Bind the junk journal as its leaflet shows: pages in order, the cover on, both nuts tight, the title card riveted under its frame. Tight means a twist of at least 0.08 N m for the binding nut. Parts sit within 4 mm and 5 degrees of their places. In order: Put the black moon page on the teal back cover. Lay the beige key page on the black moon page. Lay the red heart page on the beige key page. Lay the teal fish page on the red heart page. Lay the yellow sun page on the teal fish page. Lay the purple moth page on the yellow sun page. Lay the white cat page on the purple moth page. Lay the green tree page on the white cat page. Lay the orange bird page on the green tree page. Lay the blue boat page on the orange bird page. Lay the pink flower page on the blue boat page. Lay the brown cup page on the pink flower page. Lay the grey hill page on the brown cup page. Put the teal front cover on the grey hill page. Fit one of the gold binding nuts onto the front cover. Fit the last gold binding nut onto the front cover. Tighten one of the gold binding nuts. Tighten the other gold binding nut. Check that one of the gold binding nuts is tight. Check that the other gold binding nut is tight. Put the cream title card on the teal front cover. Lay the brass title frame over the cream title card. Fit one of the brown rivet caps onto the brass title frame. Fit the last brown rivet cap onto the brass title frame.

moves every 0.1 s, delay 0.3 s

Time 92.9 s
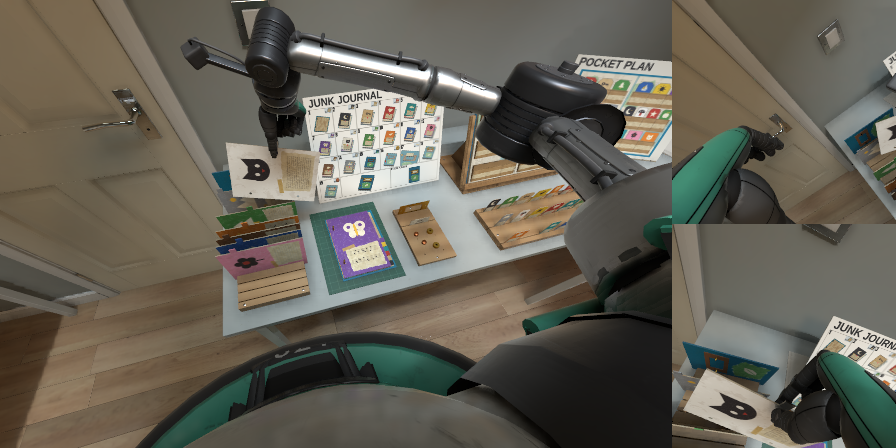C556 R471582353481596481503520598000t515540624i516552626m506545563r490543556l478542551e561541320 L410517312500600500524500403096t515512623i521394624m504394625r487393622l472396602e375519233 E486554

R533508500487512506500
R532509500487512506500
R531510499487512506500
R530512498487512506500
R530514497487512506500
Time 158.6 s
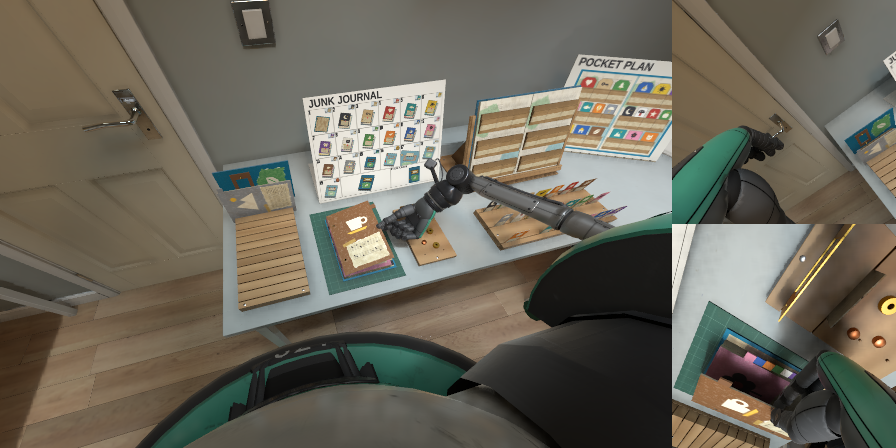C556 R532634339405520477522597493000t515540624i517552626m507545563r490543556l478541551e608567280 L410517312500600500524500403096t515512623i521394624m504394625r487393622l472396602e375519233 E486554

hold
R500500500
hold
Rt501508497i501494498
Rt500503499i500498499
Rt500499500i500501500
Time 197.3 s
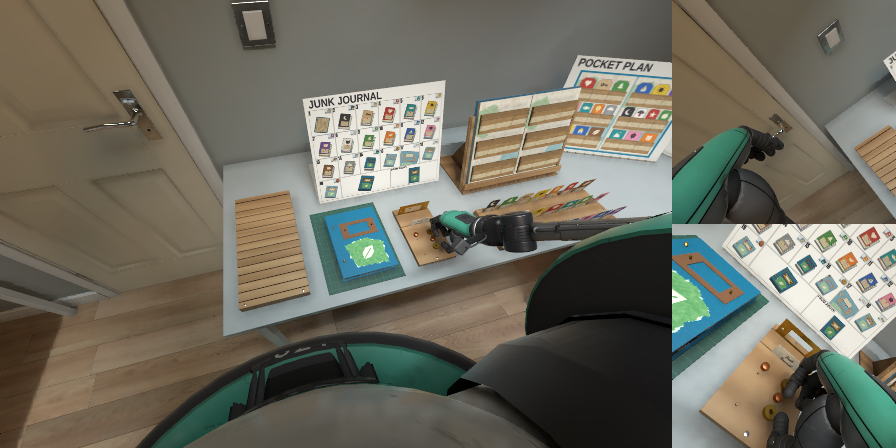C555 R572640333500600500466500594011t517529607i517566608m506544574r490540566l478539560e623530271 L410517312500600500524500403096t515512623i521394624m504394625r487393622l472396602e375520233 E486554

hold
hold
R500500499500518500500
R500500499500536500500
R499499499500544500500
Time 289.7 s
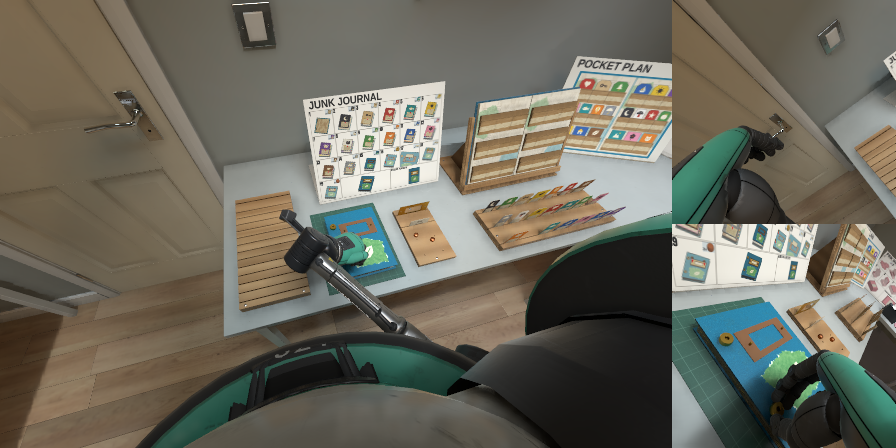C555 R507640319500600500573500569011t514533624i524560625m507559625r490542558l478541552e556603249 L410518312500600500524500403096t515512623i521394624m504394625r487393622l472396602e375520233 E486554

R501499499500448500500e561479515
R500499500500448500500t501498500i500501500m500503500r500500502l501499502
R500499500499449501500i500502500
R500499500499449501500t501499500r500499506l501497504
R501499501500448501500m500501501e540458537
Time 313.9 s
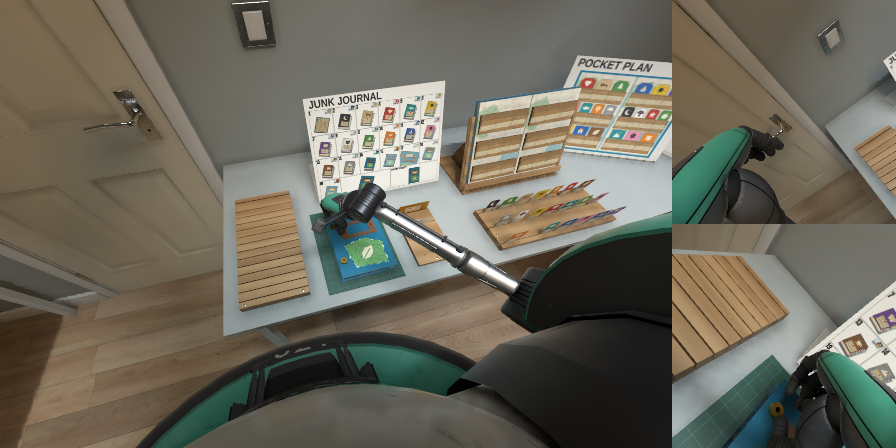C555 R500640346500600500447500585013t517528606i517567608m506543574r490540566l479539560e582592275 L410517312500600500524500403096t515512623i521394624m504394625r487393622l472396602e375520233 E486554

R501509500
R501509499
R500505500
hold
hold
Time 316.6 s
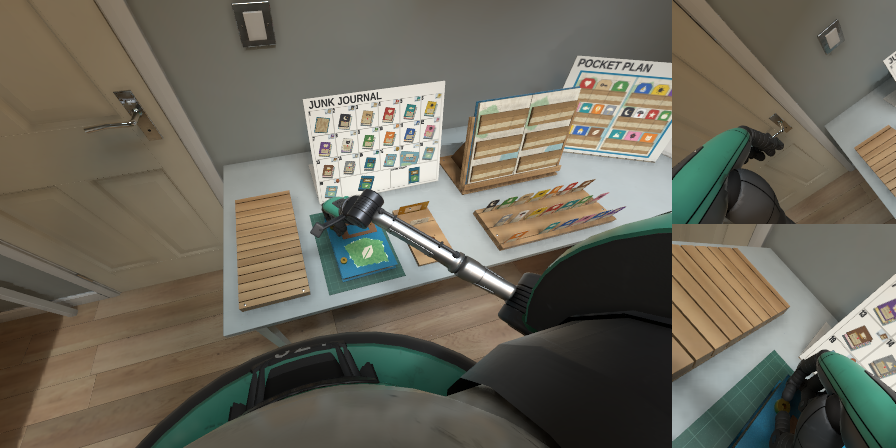C555 R500644346500600500452500588004t516533607i519559608m506544564r490541557l478541551e580593274 L410517312500600500524500403096t515512623i521394624m504394625r487393622l472396602e375520233 E486554

R501502500500507499500
R501503500500505500500
R501503500500504500500
R501502500500504500500
R501502500499504500500
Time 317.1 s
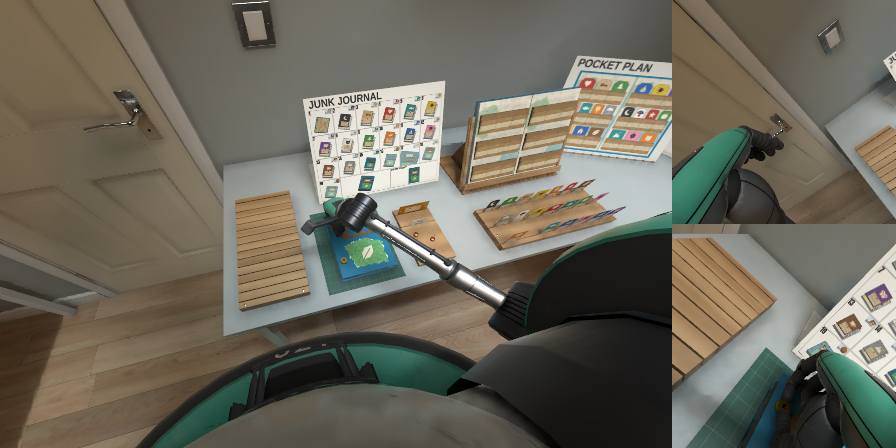C555 R500644346500600500466500594005t515533607i519559608m506545563r490543556l478542550e576596271 L410517312500600500524500403096t515512623i521394624m504394625r487393622l472396602e375520233 E486554

R501503500500503500500
R501503500500503499500
R501502500500504499500
R501502500500504500500
R501503500500504500500t507520487
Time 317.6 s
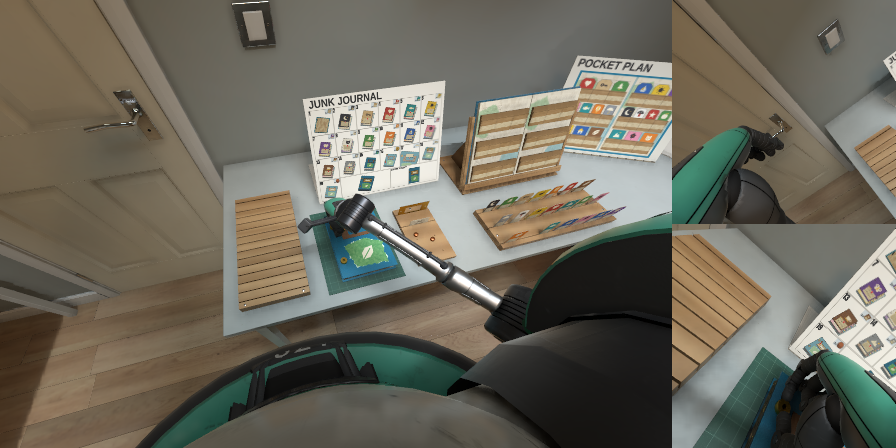C555 R500644346500600501472499596005t515533607i519560608m506545563r490543556l478542550e575597270 L410517312500600500524500403096t515512623i521394624m504394625r487393622l472396602e375520233 E486554

R501503500499504500500
R501502500499503500500
R501502500500503500500
R501503500500504500500
R501503500500504500500
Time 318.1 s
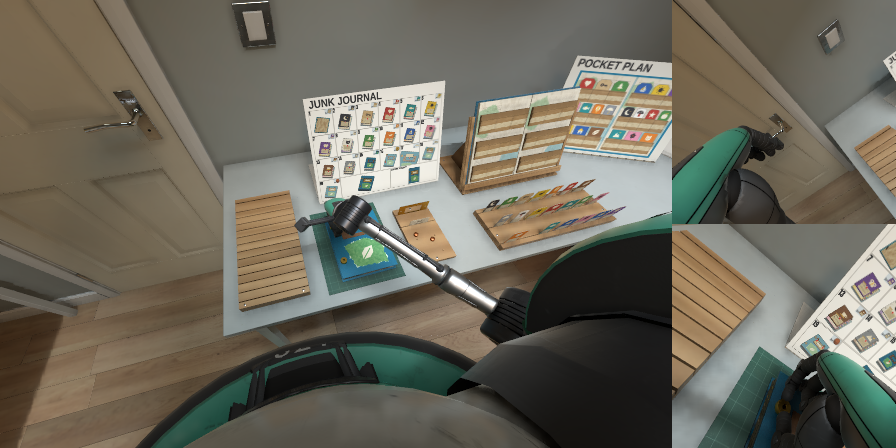C555 R500644346500600500478500597005t515533607i519560608m506545563r490543556l478542550e573597270 L410517312500600500524500403096t515512623i521394624m504394625r487393622l472396602e375520234 E486554

R501502500500504499500
R501502500500504499500
R501503500500504500500
R501503500500503500500
R501502500499503500500
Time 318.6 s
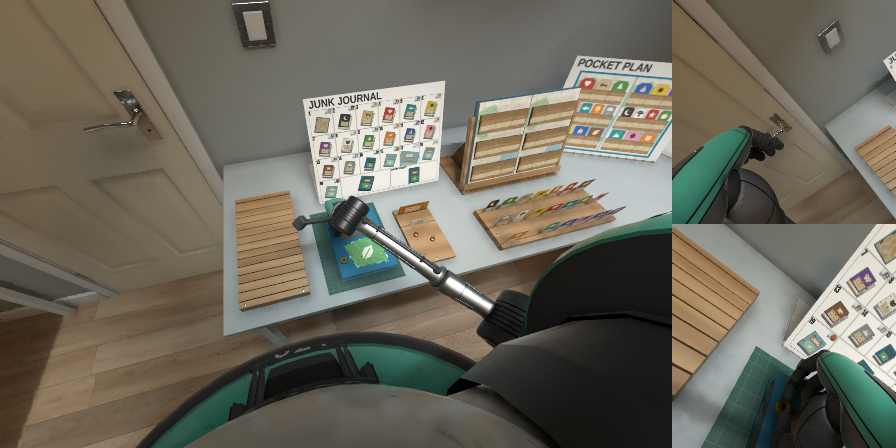C555 R500644346500600500483500599005t515533607i519560609m506545563r490543556l478542550e572598269 L410517312500600500524500403096t515512623i521394624m504394625r487393622l472396602e375520234 E486554

R501502500499504500500
R501503500500504500500
R501503500500504499500
R501502500500504499500
R501502500500506500500
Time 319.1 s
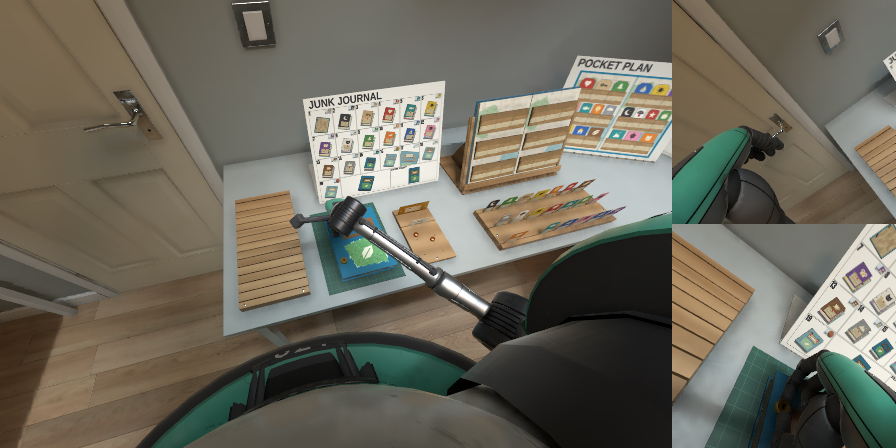C555 R500644346500600500489500599005t515533607i519559608m506545563r490543556l478542550e570598268 L410517312500600500524500403096t515512623i521394624m504394625r487393622l472396602e375520233 E486554

R501503500500509500500t508520487i504480487
R501503500500510500500
R500500500500497500500
R501500500
hold
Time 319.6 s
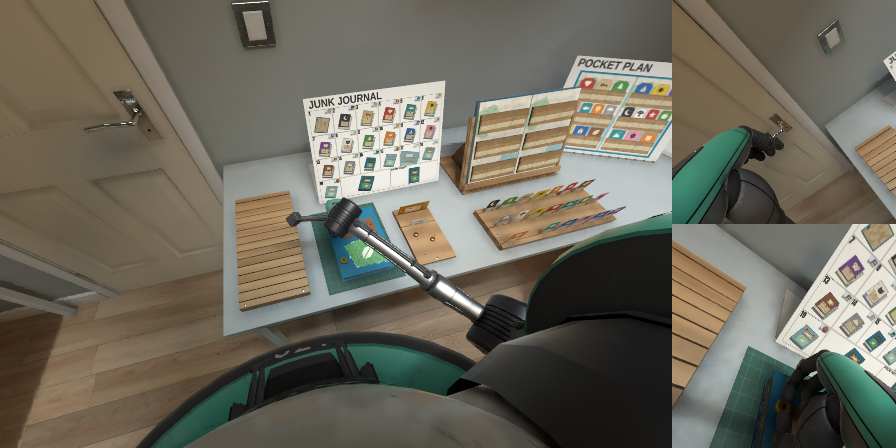C555 R500644346500600500498500600005t515533607i519560608m506545563r490543556l478542550e568599267 L410517312500600500524500403096t515512623i521394624m504394625r487393622l472396602e375520233 E486554

hold
hold
R499500500t503512494i502489494
Rt500501500i500499500
Rt500499500i500501500
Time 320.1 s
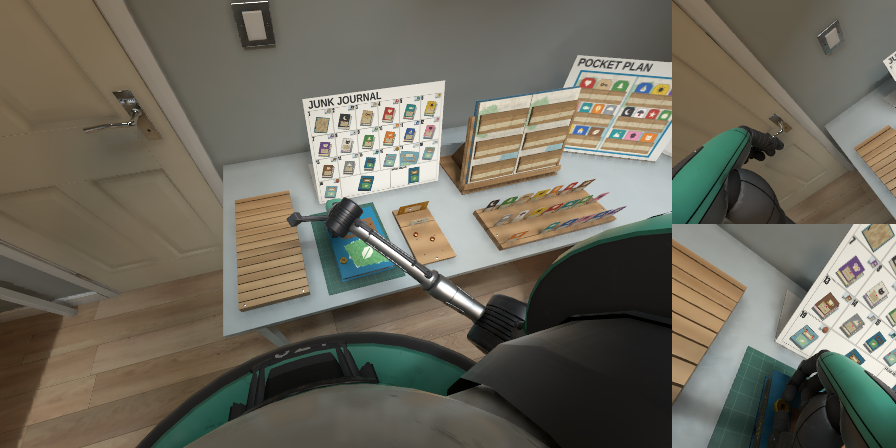C555 R500644346500600501495499600005t518533607i518559609m506545563r490543556l478542550e568599267 L410517312500600500524500403096t515512623i521394624m504394625r487393622l472396602e374520233 E486554

Rt500498500i500502500
Rt500497500i500503500
Rt500497500i499503500
Rt500495500i499506500m500499504r500499502l500499501
Rt500498499m500498507r500498506l501498505
Ri500503499m500498507r500499505l500498504
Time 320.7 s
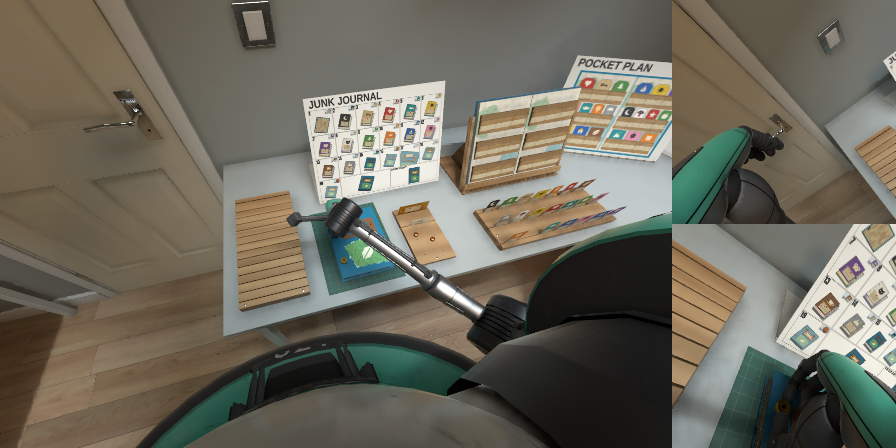C555 R500644346500600500495500600008t518530607i518561609m506545563r490543556l478542550e568599267 L410517312500600500524500403096t515512623i521394624m504394625r487393622l472396602e375520233 E486554

Rm500500506r500499503l500500504
R500497500m500500504r500500502l500499504
R500492500r500500502l501499504
R501489494500496500500m500500502r500500502
R505488482500490500500r500500502
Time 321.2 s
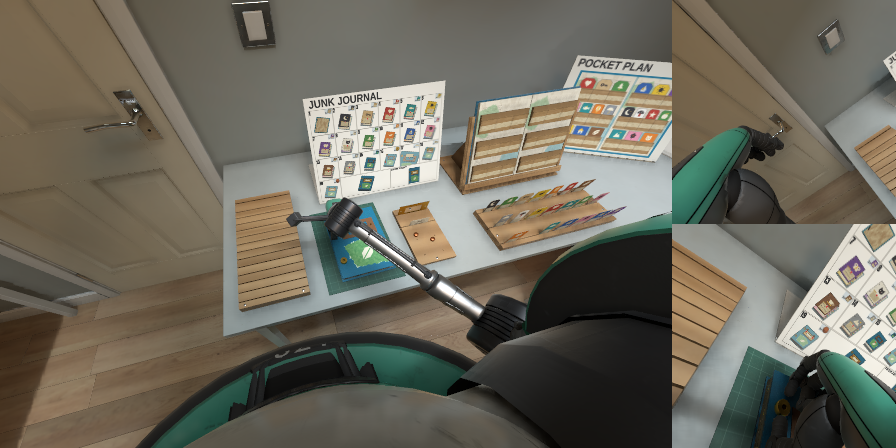C555 R500644346500600500495500600013t518527606i517567608m506543571r490541561l478540555e568599267 L410517312500600500524500403096t515512623i521394624m504394625r487393622l472396602e375520233 E486554

R508490472500484500500r500500502l500500501
R509494467500481500500
R510498465500481500500r500499501
R510499465499481500500r500499501
R509500468499482500500e535482494
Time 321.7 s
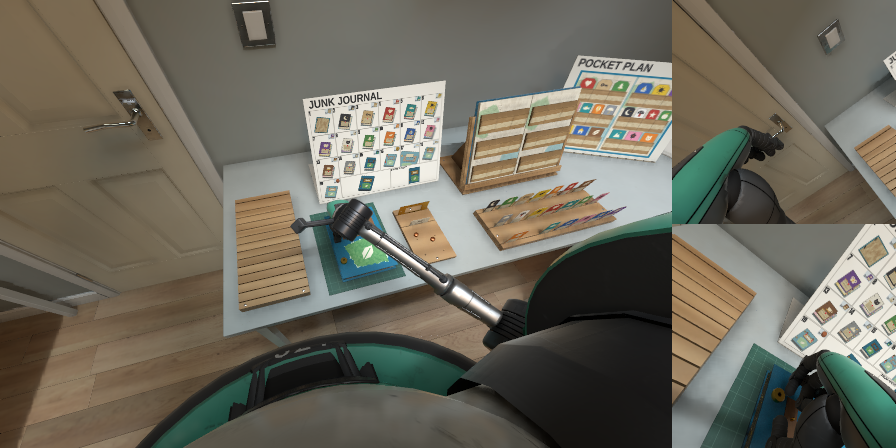C555 R502639339500600501482499598013t518527606i517567608m506543574r490541564l479539559e576598264 L410517312500600500524500403096t515512623i521394624m504394625r487393622l472396602e375520233 E486554

R508502474499485500500
R505504482499489500500
R502505491500494500500
R501505496
hold
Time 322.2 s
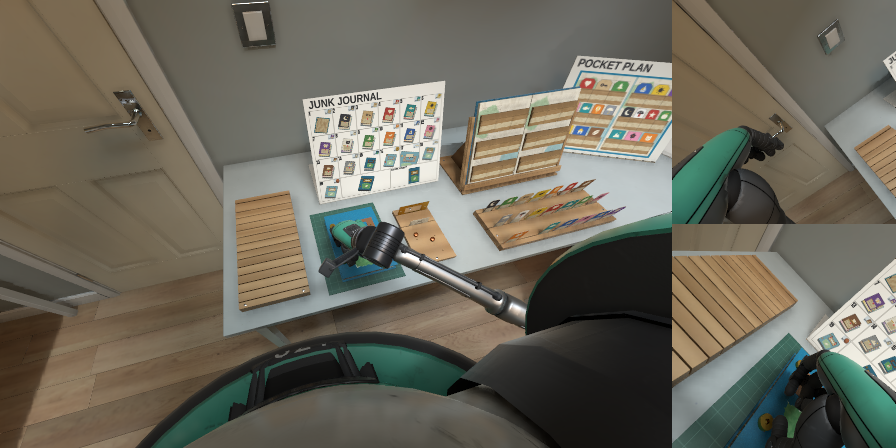C555 R507639321500600500449500586013t518527606i517567608m506543574r490540566l478539560e595589259 L410517312500600500524500403096t515512623i521394624m504394625r487393622l472396602e375520233 E486554

R500501500
hold
hold
R500505501
R500509501
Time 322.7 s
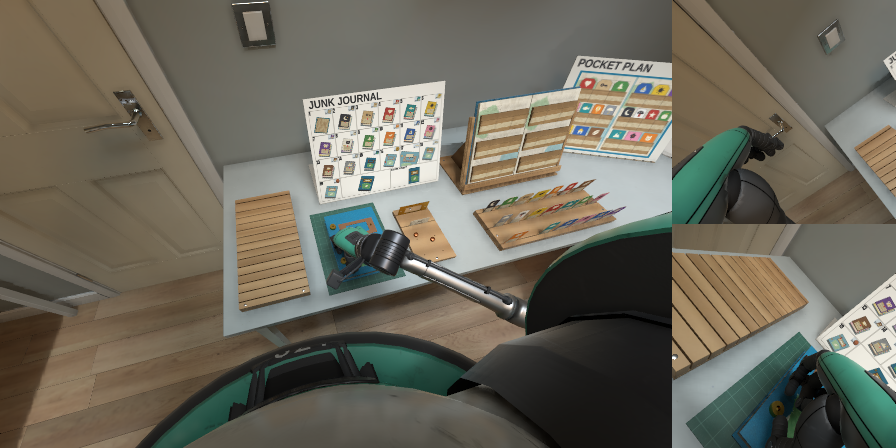C555 R507640319500600501446500584013t518527606i517567608m506543574r490540566l478539560e596589258 L410517312500600500524500403096t515512623i521394624m504394625r487393622l472396602e375520233 E486554

R500508501
R500506500
hold
hold
hold
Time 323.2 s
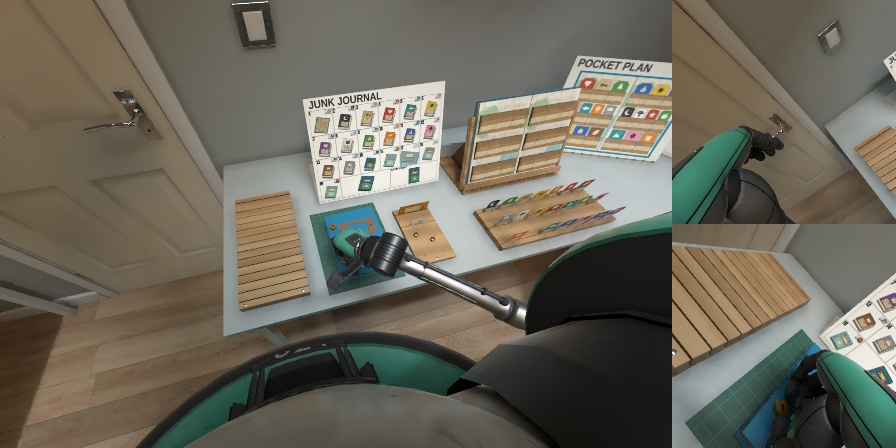C555 R507643320500600501446500584013t518527606i517567608m506543574r490540566l478539560e595589258 L410517312500600500524500403096t515512623i521394624m504394625r487393622l472396602e375520233 E486554

Rt500505500i501495500
hold
Ri500495500
Ri500495500
Rt499497500i500495500
Rt500498500i500499500
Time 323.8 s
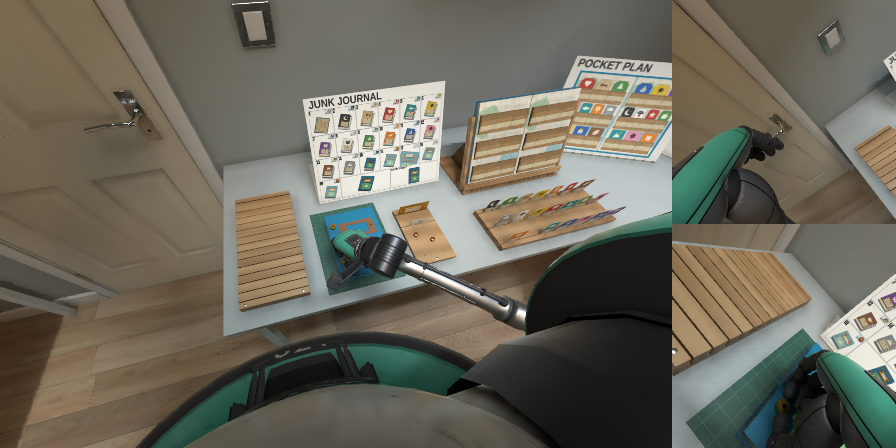C555 R507644319500600501446500584007t518531606i518563608m506543574r490540566l478539560e595589258 L410517312500600500524500403096t515512623i521394624m504394625r487393622l472396602e375520233 E486554

Rt501506497i502493496m500500498r500500499l501500499
Rt502515493i503487491m500500497r500500497l501500497
Rt502516492i503485490m500500497
Rt501517491i502484489m500500497r500500497l501500497
Rt502518490i503482488m500500497r500500497l501500497
Rm500500497r500500497
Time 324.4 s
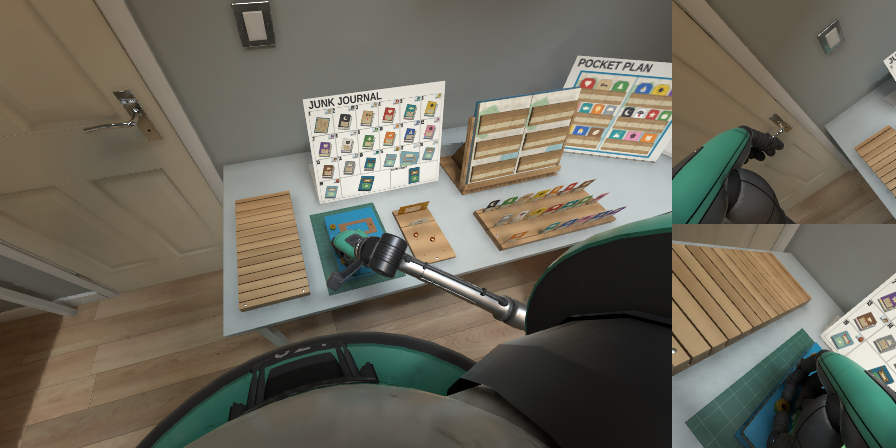C555 R507644320500600501446500584005t518532606i519560608m506543572r490540564l479539558e595589258 L410517312500600500524500403096t515512623i521394624m504394625r487393622l472396602e375520233 E486554

Rm500500497r500500497l500500498
Rm500500497r500501497l500500498
hold
Rm500500497l500501499
R500501500r499501499l500501499
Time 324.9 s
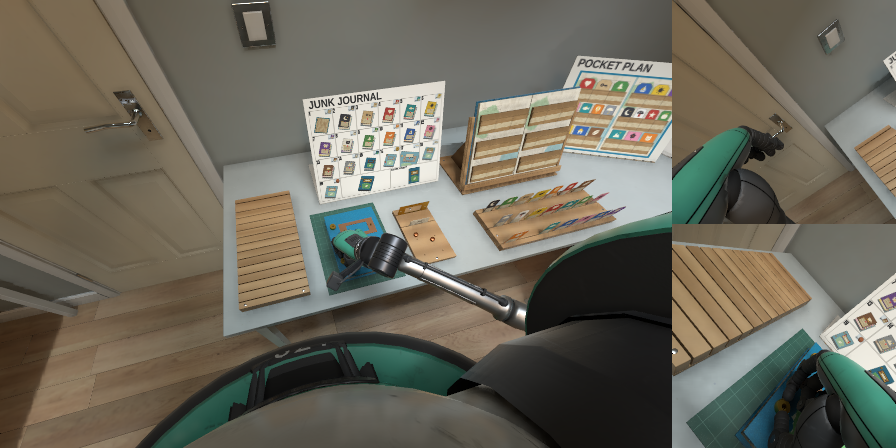C555 R507644319500600501446500584004t518532606i518560608m507543567r491540559l479539554e595589258 L410517312500600500524500403096t515512623i521394624m504394625r487393622l472396602e375520233 E486554

R500502500500502500500
R500502500500505500500m500501499r499501499l500501499
R500502500500508500500
R500502500500510500500
R500502500500510500500m500501499r500502499l500501499
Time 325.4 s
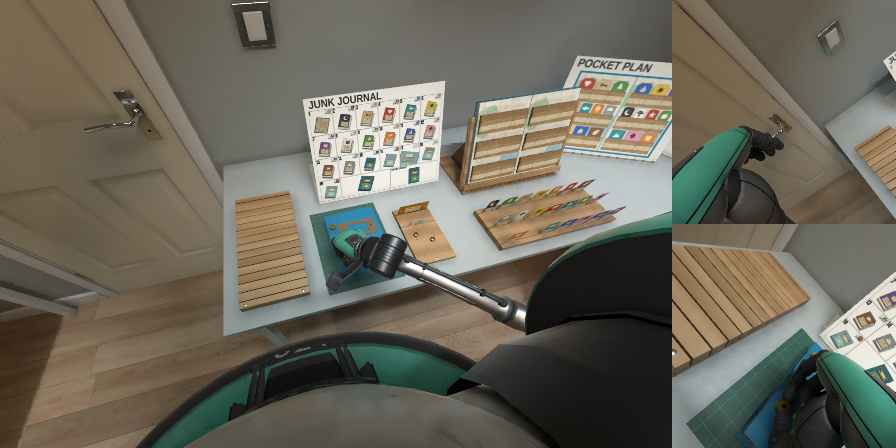C555 R507644319500600501449500586005t517532606i518560608m507544564r490541557l479540552e594590257 L410517312500600500524500403096t515512623i521394624m504394625r487393622l472396602e375520233 E486554

R500501500500509500500
R500501500500510500500
R500502500500510500500
R500502500500508500500
R500502500500506500500
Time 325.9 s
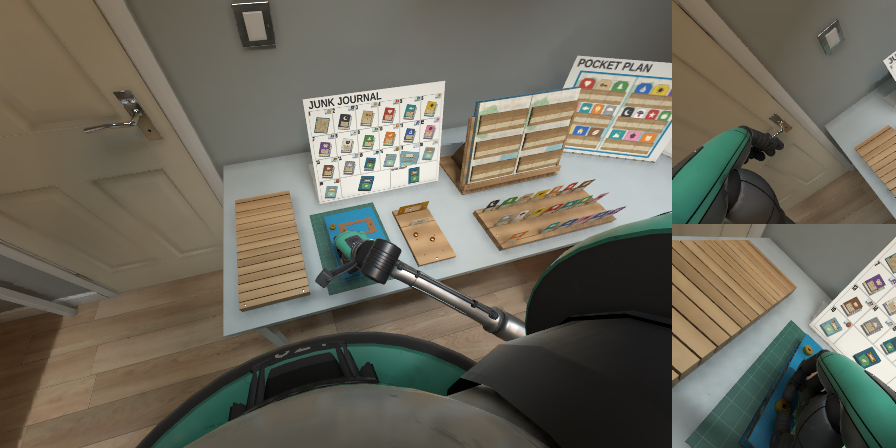C555 R507644319500600500463499593005t516533606i518560608m506545562r490543556l478542551e591593253 L410517312500600500524500403096t515512623i521394624m504394625r487393622l472396602e375520233 E486554

R500502500500505500500
R500502500500504500500
R500502500500503500500
R500502500500503499500
R501502500500504499500
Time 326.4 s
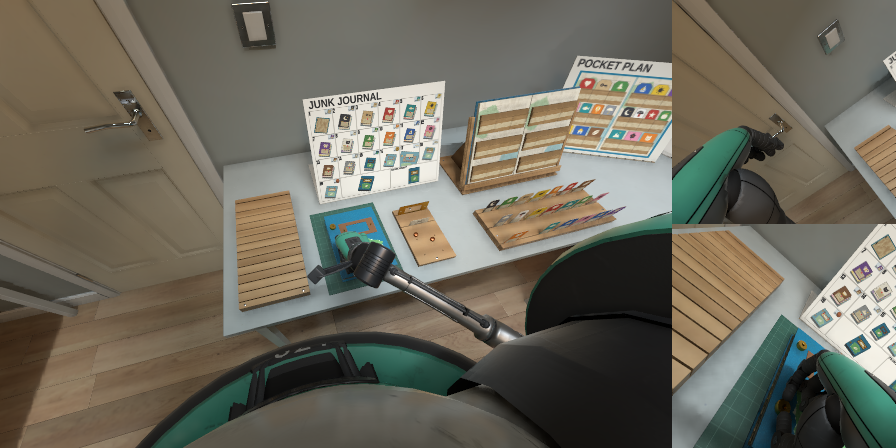C555 R507644319499600501474499597005t515533606i518560608m506545562r490543556l478542551e587595250 L410517312500600500524500403096t515512623i521394624m504394625r487393622l472396602e375520233 E486554

R501502500499504500500
R501502500499504500500
R501502500500504500500
R501502500500504500500
R500500500500499500500t507518489
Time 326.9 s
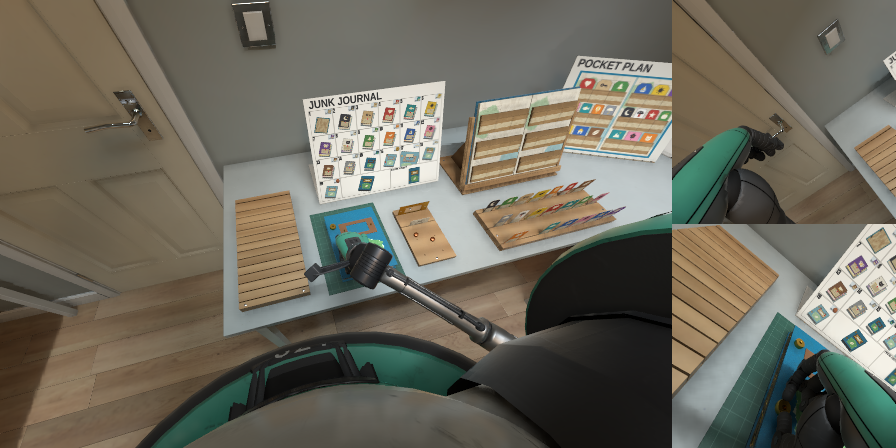C555 R507644319500600500480500598005t514533606i518560608m506545562r490543556l478542551e585596249 L410517312500600500524500403096t515512623i521394624m504394625r487393622l472396602e375520233 E486554

hold
hold
R500500500500501500500
hold
Rt506514492i503487492
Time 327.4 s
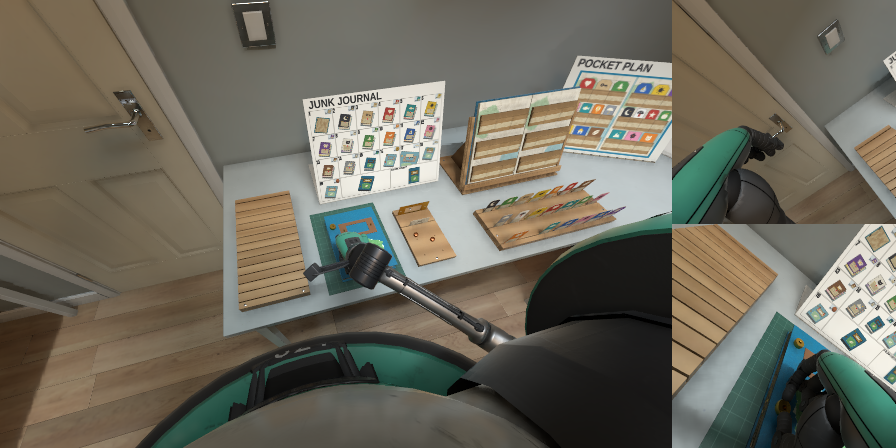C555 R507644319499600500480500598005t514533607i518560608m506545562r490543556l478542551e585596249 L410517312500600500524500403096t515512623i521394624m504394625r487393622l472396602e375520233 E486554

Rt502505498i501495498
Rt498499500i498501500
Rt497498500i496502500
Rt499497501i499503500
Rt500497500i499503500
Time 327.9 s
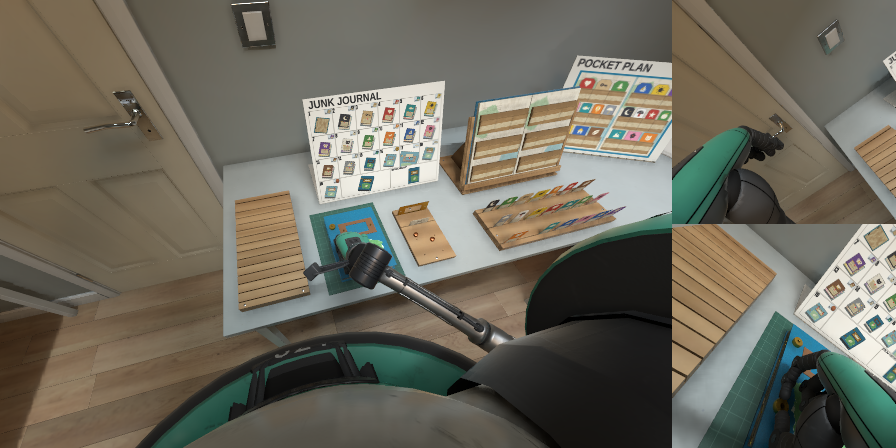C555 R507644319499600500481500598005t516533607i521559608m506545562r490543556l478542551e585596249 L410517312500600500524500403096t515512623i521394624m504394625r487393622l472396602e375520233 E486554

Rt500496500i499506500m500499502r500499501l500499501
Rt502497500i499504500m500499505r500500503
Rt502499500m500499506r500499505l501498505
Rt502500500m500500506r500497505l501499504
R500499500m500500506r500498505
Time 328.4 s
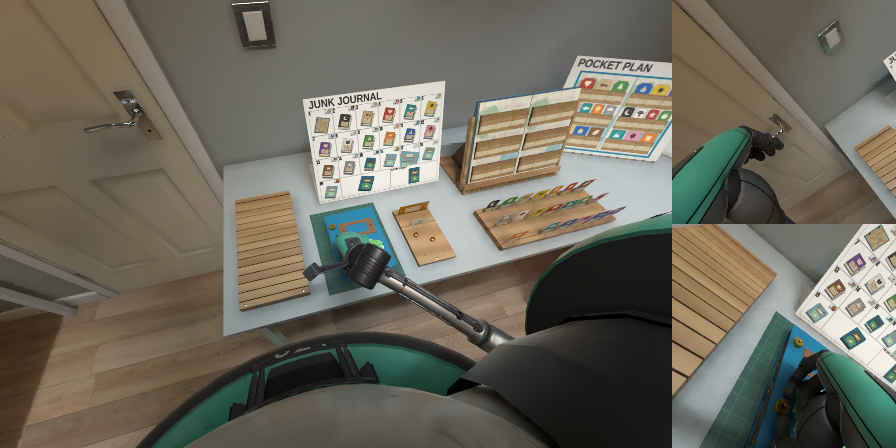C555 R507644319500600500481500598012t514528607i518565608m506545564r490543556l478541551e585596249 L410517312500600500524500403096t515512623i521394624m504394625r487393622l472396602e375520233 E486554

R500495500m500500505r500499504l501499503
R500490500r500500502
R500485500r500500502l500499502
R501482500r500500502l500500502
R501485500
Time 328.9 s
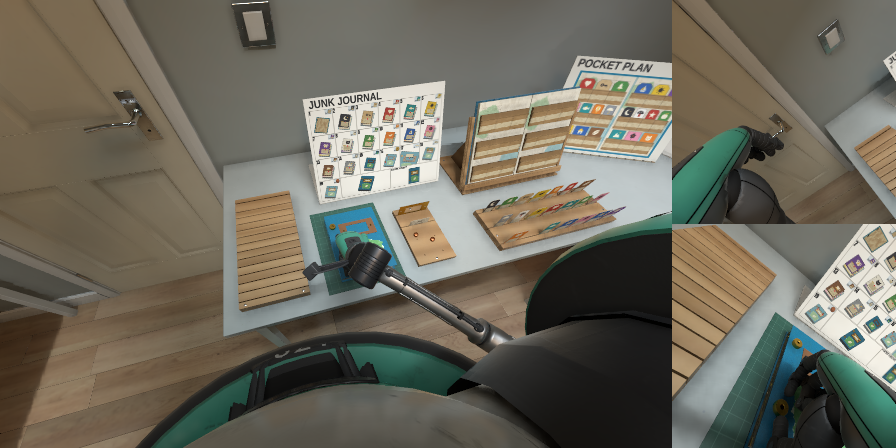C555 R507642319499600500481500598013t517527607i518566608m506544573r490540564l479539557e585596249 L410517312500600500524500403096t515512623i521394624m504394625r487393622l472396602e375520233 E486554

R500491500
hold
hold
hold
Rt501499501i500502502m500500501
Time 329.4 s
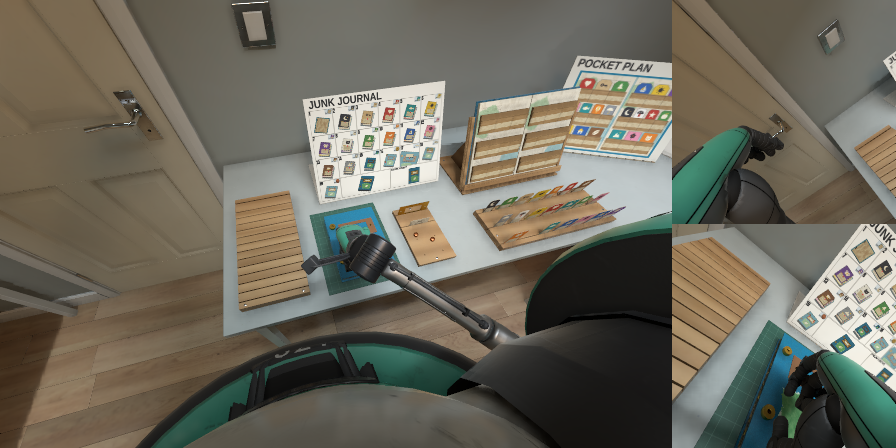C555 R507636319500600500481500598013t517527607i518566608m506544574r490540566l479539559e585596250 L410517312500600500524500403096t515512623i521394624m504394625r487393622l472396602e375520233 E486554

Rt501494509i499509511m499500512
Rt502481517i501524517m498514535
Rt501471515i504531513m499537546
Rt499471507i505524504m501557535
Rt497480499i505510499m502541515
Ri503505499m501526501
Rt498497499i502504499
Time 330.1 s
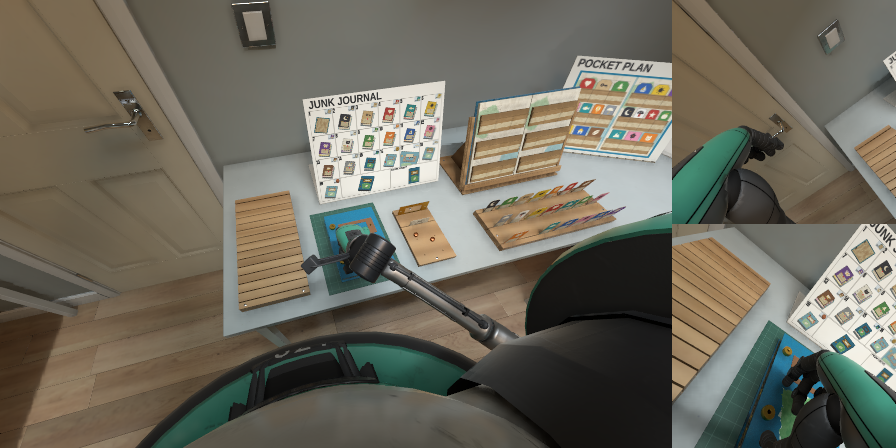C555 R507636319500600500481500598053t519508624i518593626m505558611r490540566l479539559e585596250 L410517312500600500524500403096t515512623i521394624m504394625r487393622l472396602e375520233 E486554

hold
hold
R510497506t500506501i500498501m500497500
R523495513t500512501i500492501m500492500
R536492521500499500500t500515501i500489501m500488500
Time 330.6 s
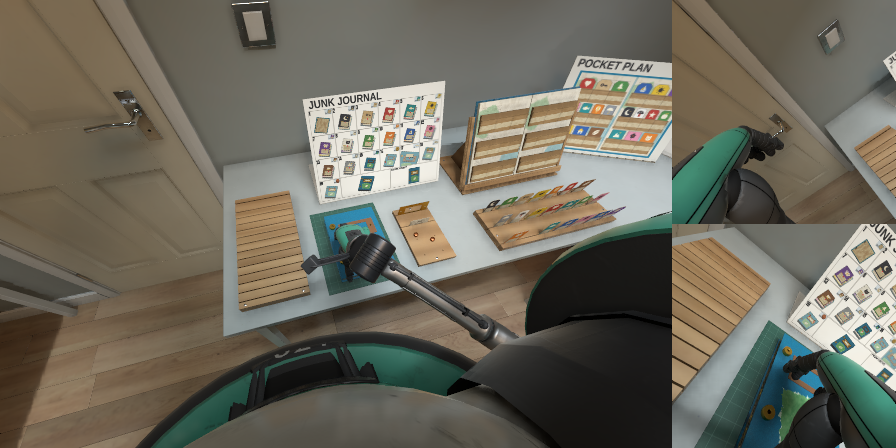C555 R507636319500600500481500598096t515488623i524606624m506606625r490540566l479539559e585596250 L410517312500600500524500403096t515512623i521394624m504394625r487393622l472396602e375520233 E486554

R546490526t500512500i500488500m500488500
R548490528500499500500t500512500i500489500m500488500e536474510
R546492527500498500500t500513500i500488500m500488500
R545495526t500515500i500488500m500488500
R544497525500499500500t500512500i500489500m500488500
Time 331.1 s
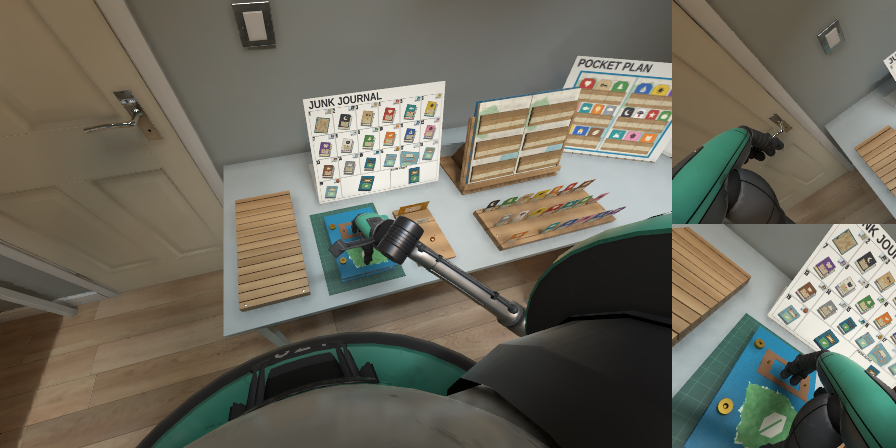C555 R524632329500600500480500598072t515505624i524592625m506592625r490540566l479539559e599587253 L410517312500600500524500403096t515512623i521394624m504394625r487393622l472396602e375520233 E486554

R543499524t500509500i500488500m500488500
R543500523500499499500t500509500i500488500m500488500
R541502522t500509500i500487500m500488500
R538504521500499500500t500502499i500498499m500498499
R529505517t501515496i499492498m500493498r500500498l500501499
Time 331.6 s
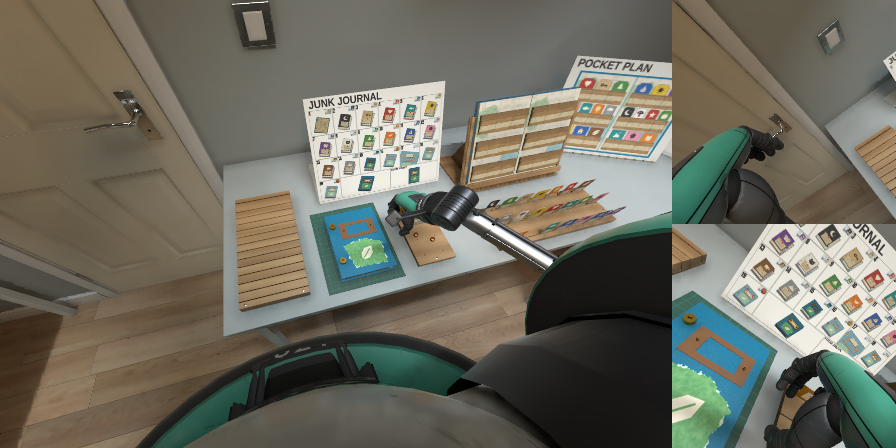C555 R545630341499600500478500597037t515523625i524575626m506574625r490540566l479539559e610576255 L410517312500600500524500403096t515512623i521394624m504394625r487393622l472396602e375520233 E486554

R520507512t500503500i500496500m500496500r500500499l500501500
R511507506i500497501m500497501r500500501l500500501
R505506502t500499500i500501500m500499500r500500501
R502504500t501515495i499493497m500492497r500500498l501500498
Rt500502499i500498499m500498499r500500499l501500500
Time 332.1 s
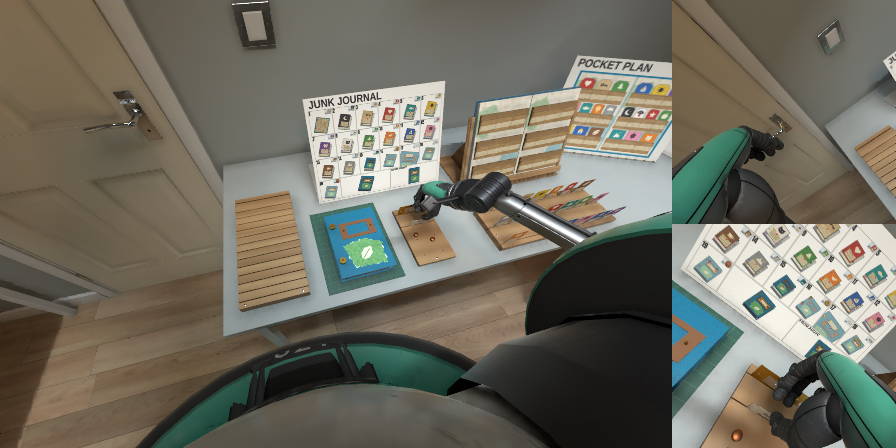C555 R564633351500600500476500597011t515535623i523561625m506561625r490540565l478539559e615568258 L410517312500600500524500403096t515512623i521394624m504394625r487393622l472396602e375520233 E486554

Rt501506498i500495499m500497499r500500498l500500498
Rt499491503i501503502m500504502r500500501l500500501
hold
R500500500
R500501500r500500501
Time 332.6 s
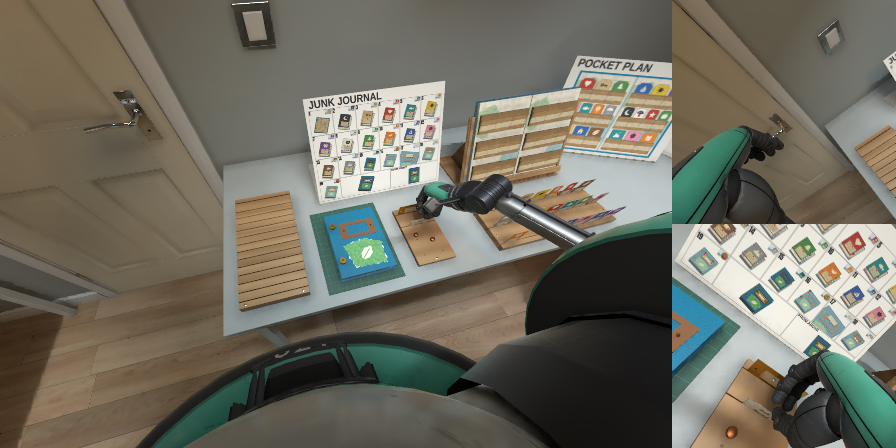C555 R564635352500600500476500597001t516541621i523557624m506557623r490540564l479539558e615569257 L410517312500600500524500403096t515512623i521394624m504394625r487393622l472396602e375520233 E486554

R499507500
R499513500
R499513500
R499511500
R499508500
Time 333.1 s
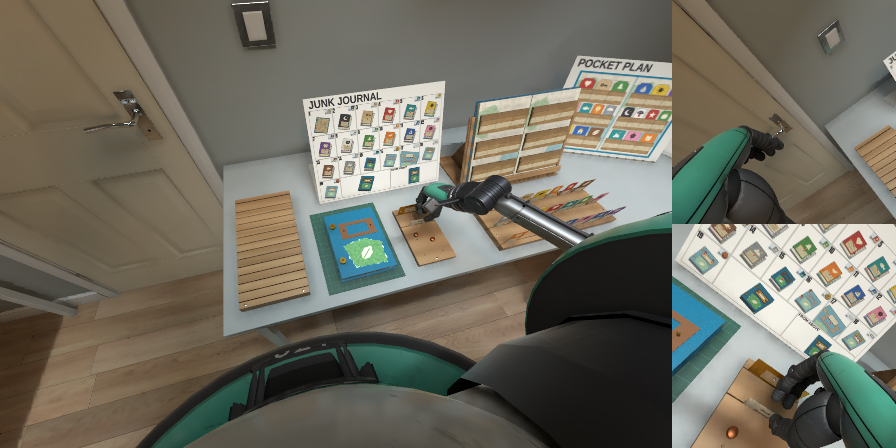C555 R564636352500600500476500597012t515534624i524560625m506560625r490540566l479539559e615570257 L410517312500600500524500403096t515512623i521394624m504394625r487393622l472396602e375520233 E486554

R499505500
hold
R500500500
Rt500502500i500497500m500498500
Rt500505500i500495500m500496500
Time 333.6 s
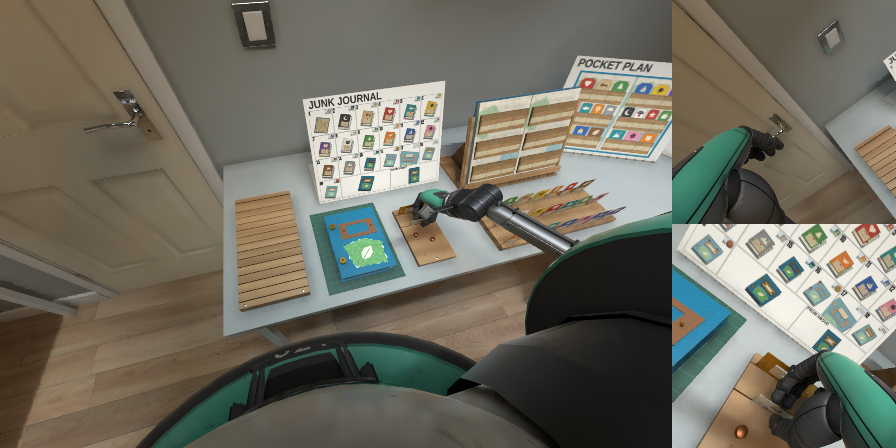C555 R564641352500600500476500597012t515533624i524560625m506560625r490540566l479539559e612573257 L410517312500600500524500403096t515512623i521394624m504394625r487393622l472396602e375520233 E486554

Ri500495500m500495500
Rt500504500i500494500m500495500
Rt500504500i500495500m500495500
Rt500504500m500495500
R500499500t500501499i499498499m500500499
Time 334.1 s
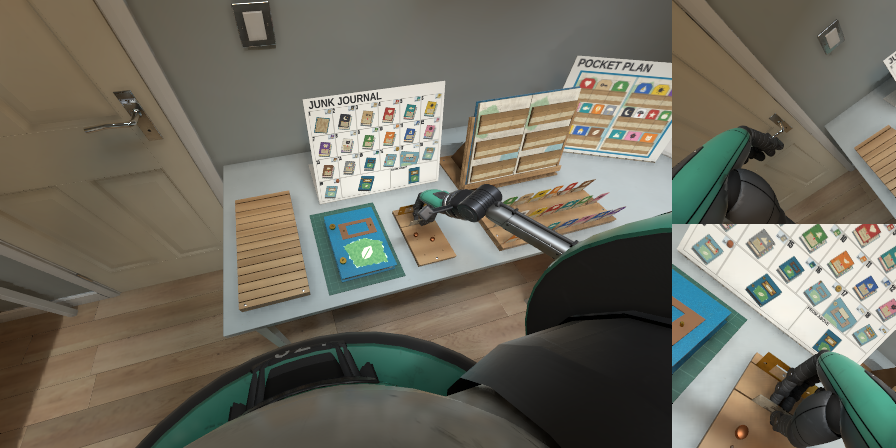C555 R564641352500600500476500597003t515538624i524555626m506556625r490540566l479539559e612573257 L410517312500600500524500403096t515512623i521394624m504394625r487393622l472396602e375520233 E486554

R500495500t501506497i498496498m500499498r500500498l500500499
R498489500t501509497i498495498m500497498r500500497l501500497
R491483499496499499500t501508498r500500497
R481481499492499498500r500500497l501501497
R468484499487499497500r500500497
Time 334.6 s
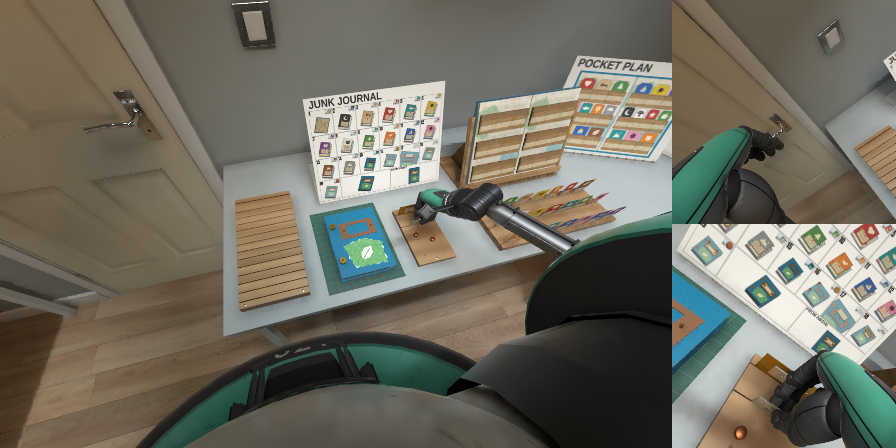C555 R564640352500600500476500597000t515539624i523552625m506553625r490540565l479539559e613572257 L410517312500600500524500403096t515512623i521394624m504394625r487393622l472396602e375520233 E486554

R459489498483498496500r500500497l500500498
R455491498481498496500r500500497l500500498
R455493498481498496500
R454496498482497496500i500496498r500501497l500501498
R453498497482497496500
